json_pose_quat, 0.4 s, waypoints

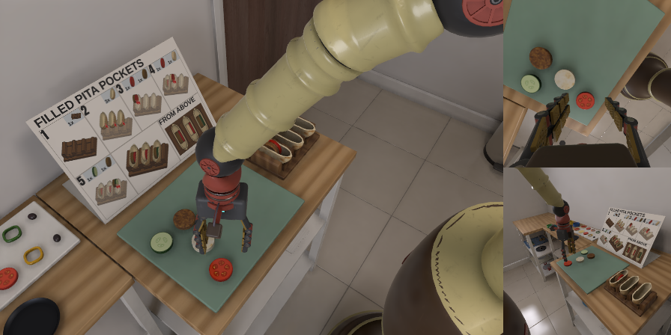R 455 344 892, -4 7 -100, -66 -75 -3, 76. Camera 106 532 1635, 50 -38 -78, -60 -80 0
{"arm": {"position": [0.455, 0.344, 0.892], "rotation": [0.026, -0.935, 0.353, 0.030], "gripper": 0.076}}

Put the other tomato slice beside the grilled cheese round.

{"arm": {"position": [0.439, 0.370, 0.877], "rotation": [0.000, -0.939, 0.344, -0.001], "gripper": 0.072}}
